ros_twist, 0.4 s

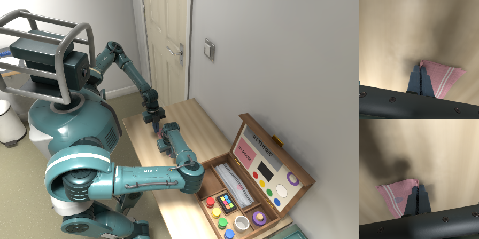R 356 77 20, -3 20 -98, -99 -16 0, 2. L 329 242 21, 3 -20 -98, 99 17 0, 2. Base. Camera 212 -627 944, 20 69 -70, 96 -27 0

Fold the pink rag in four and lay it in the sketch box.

right_twist: {linear: {x: -0.010, y: -0.001, z: -0.001}, angular: {x: 0.00, y: 0.00, z: 0.00}}
right_gripper: {position: 0.017}
left_twist: {linear: {x: -0.011, y: -0.002, z: -0.002}, angular: {x: 0.00, y: 0.00, z: 0.00}}
left_gripper: {position: 0.016}
cmd_vel: {linear: {x: 0.000, y: 0.000}, angular: {z: 0.000}}
